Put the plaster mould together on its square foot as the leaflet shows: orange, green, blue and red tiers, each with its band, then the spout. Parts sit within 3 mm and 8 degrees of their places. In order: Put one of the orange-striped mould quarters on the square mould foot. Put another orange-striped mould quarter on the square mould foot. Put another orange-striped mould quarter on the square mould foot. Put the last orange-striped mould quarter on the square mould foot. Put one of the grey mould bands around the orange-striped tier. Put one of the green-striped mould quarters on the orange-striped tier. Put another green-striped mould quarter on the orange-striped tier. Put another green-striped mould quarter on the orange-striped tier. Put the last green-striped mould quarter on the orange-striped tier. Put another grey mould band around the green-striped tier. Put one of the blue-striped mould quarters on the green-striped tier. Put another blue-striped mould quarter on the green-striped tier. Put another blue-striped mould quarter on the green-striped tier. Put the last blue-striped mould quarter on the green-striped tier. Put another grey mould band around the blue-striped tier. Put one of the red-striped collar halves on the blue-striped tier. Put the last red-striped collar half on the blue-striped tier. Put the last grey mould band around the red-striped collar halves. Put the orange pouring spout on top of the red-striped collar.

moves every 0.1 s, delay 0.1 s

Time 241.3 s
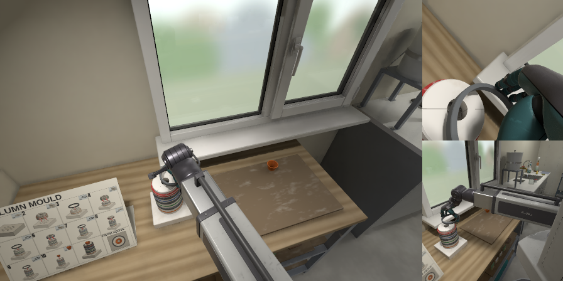C542 R461660377504600505453497588093t516480617i521608617m504610621r487607619l472599600e490612330

R488506496
R498502499
hold
hold
hold
hold
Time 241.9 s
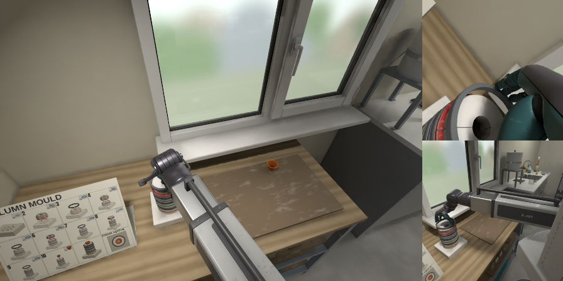C542 R453663374502600505448496585093t516480617i521608617m504610621r487607619l472599600e485615329

R502499501
R503499501
hold
R502499501
R501499501
hold
R501503501500500499500
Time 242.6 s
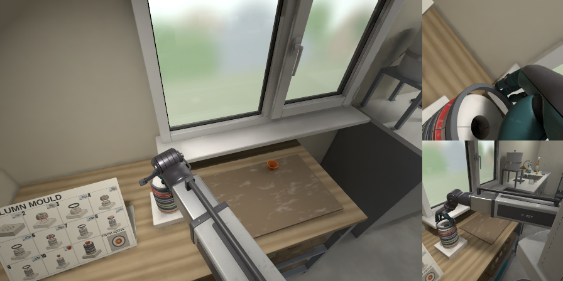C542 R454663374502600505448496585093t516480617i521608617m504610621r487607619l472599600e486614329

R500510500501500498500
R499513500
R500511501
R501509501
R501508500
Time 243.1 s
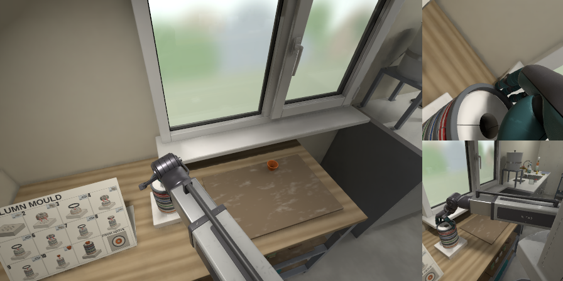C542 R453668375504600506448497585093t516480617i521608617m504610621r487607619l472599600e484618329

R501506500i500499501m500499500r500499500
Rt500501500i500501500m500501500r500501500
Rt500499500
Rt500499499m500501499r500501500l500501499
Rt498498499i500501499r500501500
